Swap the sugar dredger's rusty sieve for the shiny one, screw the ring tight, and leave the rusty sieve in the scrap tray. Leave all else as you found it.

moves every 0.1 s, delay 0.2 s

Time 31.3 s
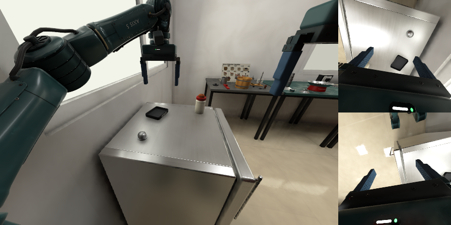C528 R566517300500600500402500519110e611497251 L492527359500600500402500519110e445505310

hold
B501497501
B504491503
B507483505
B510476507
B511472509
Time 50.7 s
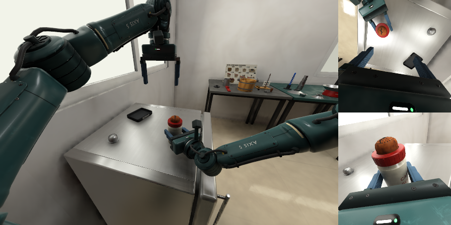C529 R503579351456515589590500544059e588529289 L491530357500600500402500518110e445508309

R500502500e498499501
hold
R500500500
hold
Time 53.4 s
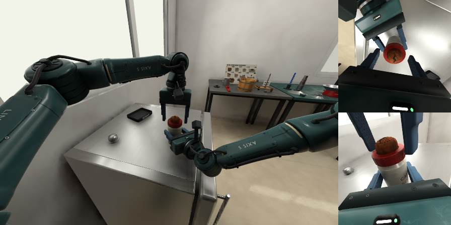C529 R503579351456514589590500544059e588529289 L505567347500600500402500519078e438518313

L500502500
hold
hold
L500500500500500500460
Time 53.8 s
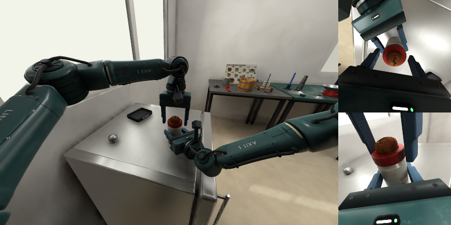C529 R503579351456514589590500544059e588529289 L505568347500600500402500519078e438518313

L500500500500500500460
L500500500500500500460
L500500500500500500460
L500500500500500500460
L500500500500500500490
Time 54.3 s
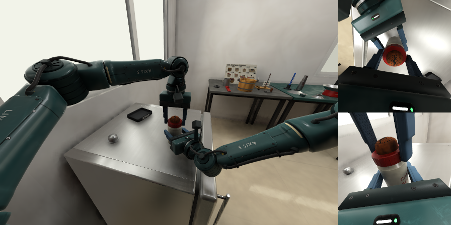C529 R503579351456514589590500544059e588529289 L505568347500600500402500519059e438518313

L500500500500500500490
L500500500500500500490
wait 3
L500500500500495500500
L500500500500487500500
L500500500500481500500
L500500500500479500500
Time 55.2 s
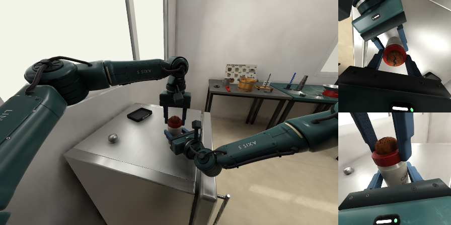C529 R503579351456514588589500545059e588529289 L505568347500600500401500514059e438518313

L500500500500479500500
L500500500500480500500
L500500500500480500500
L500500500500480500500
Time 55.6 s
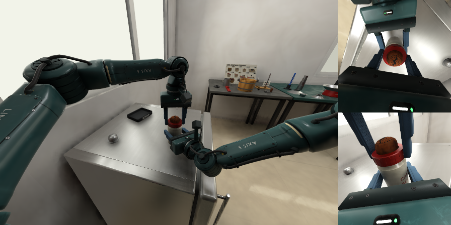C529 R503579351456514589590500544059e588529289 L505568346500600500402500482059e439517313

L500500500500480500500
L500500500500481500500
L500500500500480500500
L500500500500480500500
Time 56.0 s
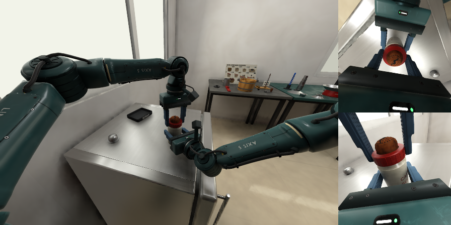C529 R503579351456514589590500544059e588529289 L505568346500600500412500453059e439516312

L500500500500480500500
L500500500500482500500
L500500500500489500500
hold
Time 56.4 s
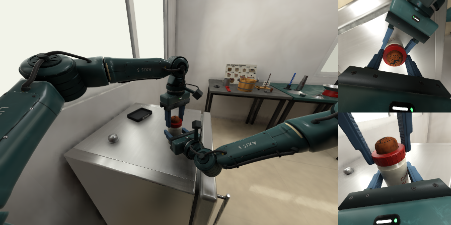C529 R503579351456514589590500544059e588529289 L505568346499600500430500429059e439515312

hold
L500500500500496500500
L500500500500477500500
L500499500500457500500
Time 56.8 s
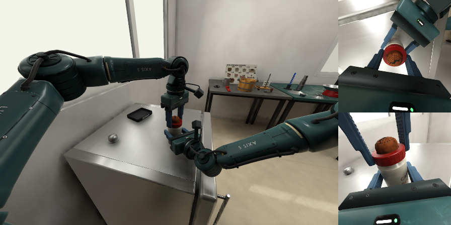C529 R503579351456514589590500544059e588529289 L505568346499600500435500424059e439515312

L500499500500448500500
L500499500501447500500
L500499500501447500500
L500500500500446500500
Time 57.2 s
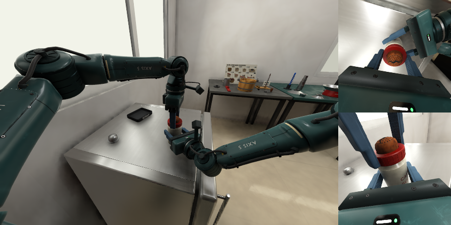C529 R503579351456514589590500544059e588529289 L505568346500600500494500400059e439512311

R500500500500500500500 L500499500500446500500
L500499500500447500500
L500499500500447500500
L500499500500446500500
